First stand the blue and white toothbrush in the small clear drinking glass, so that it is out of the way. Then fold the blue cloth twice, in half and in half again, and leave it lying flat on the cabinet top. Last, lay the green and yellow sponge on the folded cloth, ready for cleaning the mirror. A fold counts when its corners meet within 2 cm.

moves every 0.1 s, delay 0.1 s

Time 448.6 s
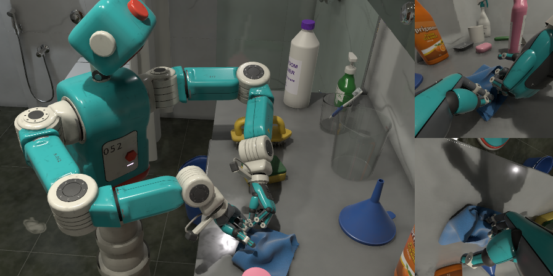C535 R521655379577541451501577564039t510498582i510564583m504529549r493527543l485526539e445626375 L523658391451571449428500570000t505469582i512470582m504471548r494473543l486474539e527619474

L498504501t506485494i502514492
Lt507483493i503514492m500500498r500500498l501500498
hold
Li502508495m500500498
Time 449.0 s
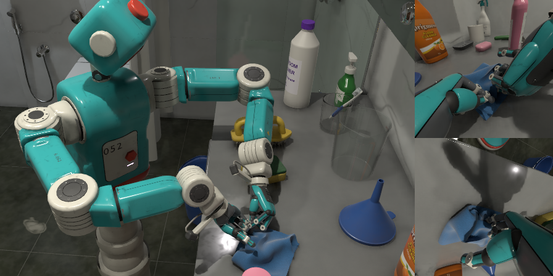C535 R522655379577541451501577564039t510498582i510564583m504529549r493527543l485526539e445625375 L523659391451571449428500570000t506465580i513476579m504470547r494473542l486474538e527620473

Lm500500498r500500498l500500498
Lt506488495
Lm500500498r500500498
Lr500500498l500499499
Lm500500498
L498501501t506487495r500500498l500499499
L499503502r500499499
L498504502t507487494l500499499
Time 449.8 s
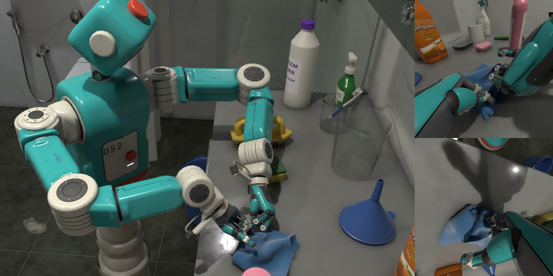C535 R521655379577541451501577564039t510498582i510564583m504529549r493527543l485526539e445626375 L523659391451571449428500570000t505464580i513477578m504468546r494473538l486473535e527620473

L498503502m500501499
L498503502r499499499
L498503502
L498503502
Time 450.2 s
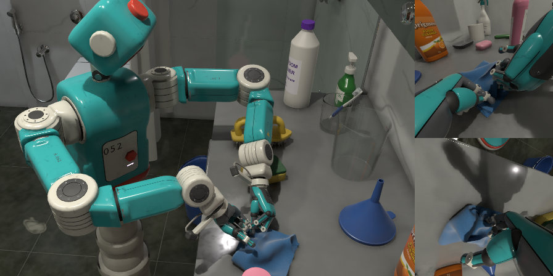C535 R521655379577541451501577564039t510498582i510564583m504529549r493527543l485526539e445626375 L523661392451571449428500570000t505462579i513477578m504467546r494472537l486472534e527621474

L498503502
Li501506496
hold
hold
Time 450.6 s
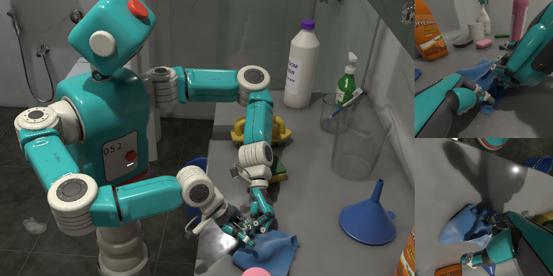C535 R521655379577541451501577564039t510498582i510564583m504529549r493527543l485526539e445626375 L523662393451570449428500570000t506462579i513478578m504467546r493472537l486472534e527622474

hold
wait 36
R494498503
R490496504
R488496505
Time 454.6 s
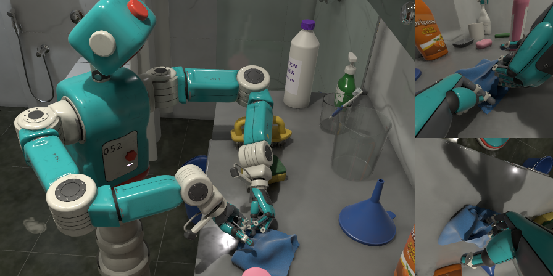C535 R520655380577541451501577564039t510498582i510564583m504529549r493527543l485526539e444625375 L523662393451571449428500570000t506461579i513479577m504467546r493472537l486472534e527622474

R487497504
R485497504
R483497503t500507500i500495500
R485499502t500513500i500489500
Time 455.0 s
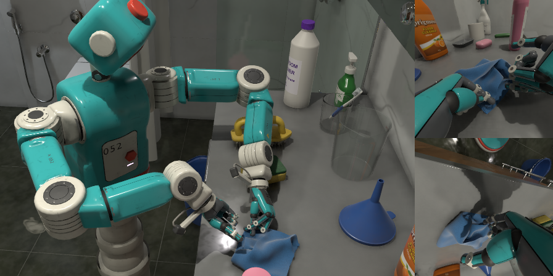C535 R515653381577540451501577564039t510498582i510564583m504529549r493527543l485526539e441625373 L523662393451571449428500570000t506461579i513479577m504467546r493472537l486472534e527622474

R488502501t500513500i500490499
R490505501t500506500i500490499
R491506501t500503500i500495500
R494504502t500503500i500497500
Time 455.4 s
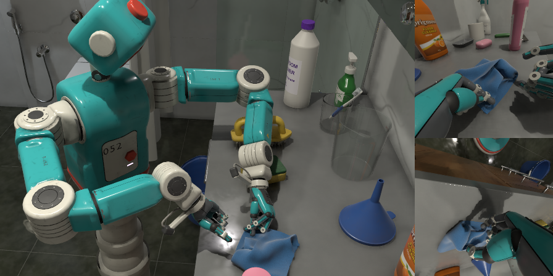C535 R511655382577541451501577564020t510510582i510551582m504529549r493527543l485526539e437626371 L523662393451571449428500570000t506461579i513479577m504467546r493472537l486472534e527622474

Rt500504500i500496500m500500499
Rt500502500i500499500
Rt500504499i500495499
Rt500499500i500501500
Rt500499500m500500501
hold
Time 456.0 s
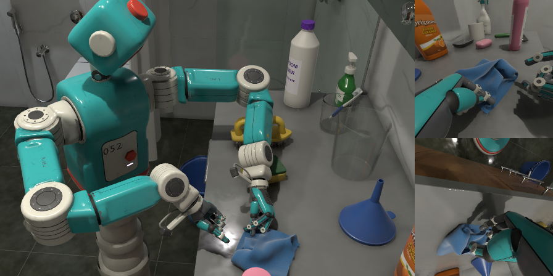C535 R510656382577541451501577564014t510514582i510547582m504529548r493527543l485526539e436626371 L523662393451571449428500570000t506461579i513479577m504467546r493472537l486472534e527622474

hold
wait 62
R502493498t500496500i500504500
R505487496t500488500i500512500
R507484495
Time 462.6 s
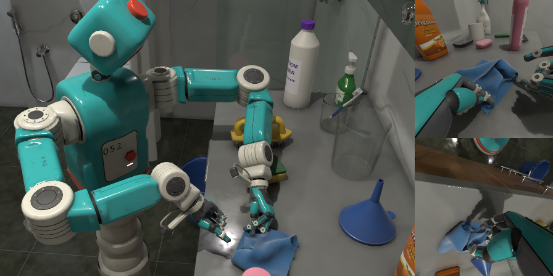C535 R511654381577541451501577564019t510511582i510551583m504529549r493527543l485526539e436626371 L523662393451571449428500570000t506461579i513479577m504467546r493472537l486472534e527622474

R507485495
R509489495
R511494495
R514498496
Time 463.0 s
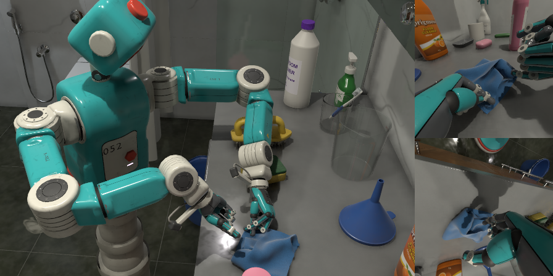C535 R515649379577541451501577564033t510502582i510560583m504529549r493527543l485526539e439623372 L523662393451571449428500570000t506461579i513479577m504467546r493472537l486472534e527622474

R516501496
R514503497
R511505498
R505507498
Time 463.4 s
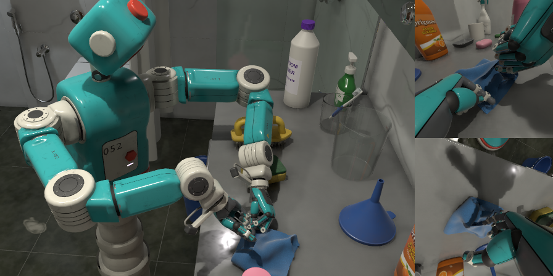C535 R522650377577541451501576564034t510501582i510560583m504529549r493527543l485526539e445623375 L523662393451571449428500570000t506461579i513479577m504467546r493472537l486472534e527622474

R500507498
R498506498
R497506498
R496505497
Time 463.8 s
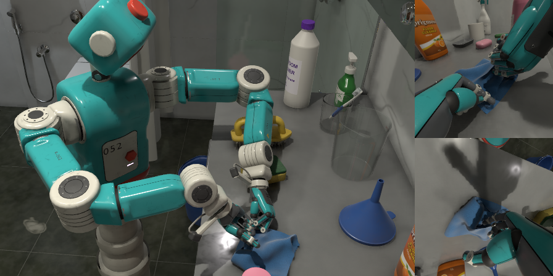C535 R523653376577541451501577564034t510501582i510560583m504529549r493527543l485526539e446624376 L523662393451571449428500570000t506461579i513479577m504467546r493472537l486472534e527622474

R495502495
R493501494
R492500495
R493499495
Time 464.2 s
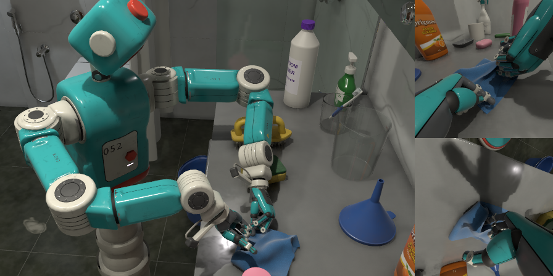C535 R521654374577541451501577564034t510501582i510561583m504529549r493527543l485526539e445625375 L523662393451571449428500570000t506461579i513479577m504467546r493472537l486472534e527622474

R493499495
R493500495
R492500495
R492500494
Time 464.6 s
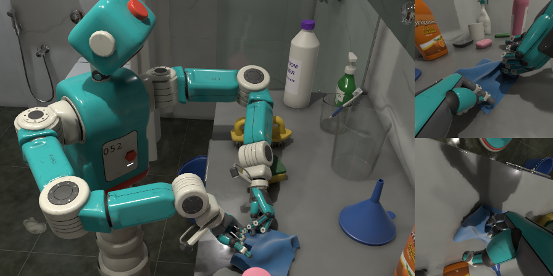C535 R519654372577541451501577564034t510501582i510561583m504529549r493527543l485526539e442626374 L523662393451571449428500570000t506461579i513479577m504467546r493472537l486472534e527622474

R492500495
R492500496
R492500496
R492500496
